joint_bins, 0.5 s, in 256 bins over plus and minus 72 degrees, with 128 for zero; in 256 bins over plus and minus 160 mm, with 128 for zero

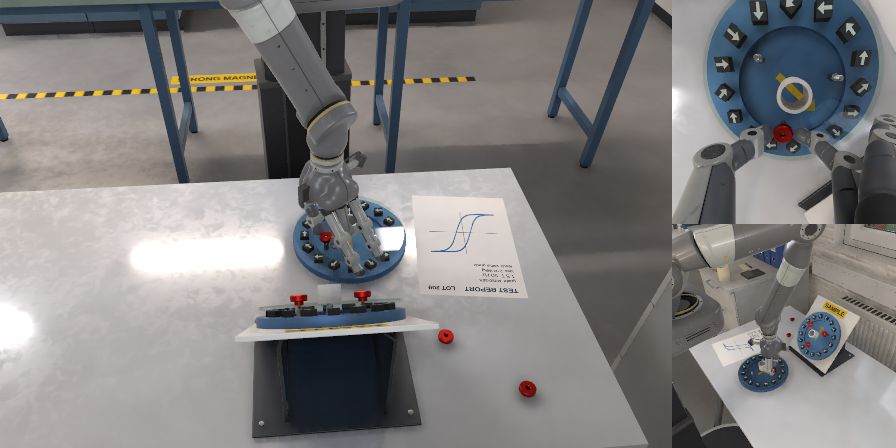R joints 31 71 21 129 56 -32 -91, 363 -30 795, 0 -1 -100, 86 51 0, 27, tips 0 -26 176, 30 119 162, 0 24 178, -30 125 157. Torso joints 960. Base. Camera 1176 -184 1600, -71 15 -69, 20 98 1

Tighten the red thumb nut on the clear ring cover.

128 128 128 128 128 128 128 8 128 147 119 128 123 134 128 99 113 128 123 132 128 128 128 128
